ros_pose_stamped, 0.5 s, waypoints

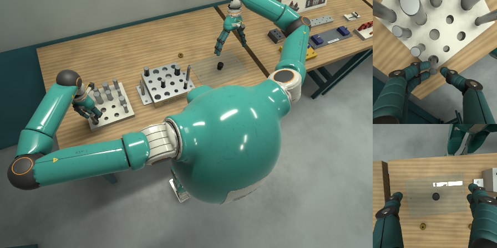R 371 -273 1047, -34 1 -94, 2 100 0, 126, tips 0 -75 146, 12 74 147, -12 74 147. L 322 419 952, 0 0 -100, -71 -70 0, 19, tips 0 19 145, 12 -17 146, -12 -17 146. Base. Camera -211 302 1771, 37 -26 -89, -43 -90 8
right_pose: {position: {x: 0.3714, y: -0.2731, z: 1.0473}, orientation: {x: -0.008, y: -0.985, z: -0.002, w: 0.175}}
right_gripper: {position: 0.1261}
right_thumb: {thumb_x: 0.0000, thumb_y: -0.0749, thumb_z: 0.1456}
right_index: {index_x: 0.0115, index_y: 0.0737, index_z: 0.1467}
right_middle: {middle_x: -0.0115, middle_y: 0.0737, middle_z: 0.1467}
left_pose: {position: {x: 0.3218, y: 0.4195, z: 0.9523}, orientation: {x: -0.923, y: 0.385, z: -0.001, w: 0.001}}
left_gripper: {position: 0.0187}
left_thumb: {thumb_x: 0.0000, thumb_y: 0.0191, thumb_z: 0.1452}
left_index: {index_x: 0.0115, index_y: -0.0166, index_z: 0.1460}
left_middle: {middle_x: -0.0115, middle_y: -0.0166, middle_z: 0.1461}
base: {forward: 0.0000, left: 0.0000, turn_left: 0.000}

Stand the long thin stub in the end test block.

right_pose: {position: {x: 0.3713, y: -0.2731, z: 1.0473}, orientation: {x: -0.008, y: -0.985, z: -0.003, w: 0.175}}
right_middle: {middle_x: -0.0115, middle_y: 0.0736, middle_z: 0.1468}
left_pose: {position: {x: 0.3208, y: 0.4186, z: 0.9455}, orientation: {x: -0.923, y: 0.385, z: -0.001, w: 0.002}}
left_gripper: {position: 0.0037}
left_thumb: {thumb_x: 0.0000, thumb_y: 0.0101, thumb_z: 0.1456}
left_index: {index_x: 0.0115, index_y: -0.0098, index_z: 0.1466}
left_middle: {middle_x: -0.0115, middle_y: -0.0091, middle_z: 0.1468}
